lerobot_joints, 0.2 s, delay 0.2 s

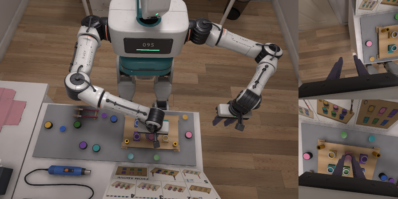R joints 96 6 -102 81 98 -80 78, 461 23 68, 0 0 -100, -7 -100 0, 27. L joints 86 70 -77 110 92 -99 36, 415 350 131, 0 0 -100, -6 -100 0, 45. Torso joints 301. Base. Camera 706 -35 989, -43 5 -90, 2 100 5
{"right_j1.pos": 96.4, "right_j2.pos": 6.4, "right_j3.pos": -101.9, "right_j4.pos": 81.4, "right_j5.pos": 98.2, "right_j6.pos": -79.9, "right_j7.pos": 77.7, "right_grip.pos": 21, "left_j1.pos": 85.6, "left_j2.pos": 69.7, "left_j3.pos": -76.6, "left_j4.pos": 109.7, "left_j5.pos": 91.8, "left_j6.pos": -99.3, "left_j7.pos": 36.4, "left_grip.pos": 35, "t1.pos": 301.1, "forward.pos": 0.0, "left.pos": 0.0, "turn_left.pos": 0.0}

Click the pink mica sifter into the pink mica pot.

{"right_j1.pos": 95.7, "right_j2.pos": 6.3, "right_j3.pos": -102.3, "right_j4.pos": 81.1, "right_j5.pos": 97.5, "right_j6.pos": -79.4, "right_j7.pos": 77.5, "right_grip.pos": 32, "left_j1.pos": 85.6, "left_j2.pos": 69.7, "left_j3.pos": -76.6, "left_j4.pos": 109.7, "left_j5.pos": 91.8, "left_j6.pos": -99.3, "left_j7.pos": 36.4, "left_grip.pos": 35, "t1.pos": 301.1, "forward.pos": -0.2, "left.pos": 0.0, "turn_left.pos": 0.0}
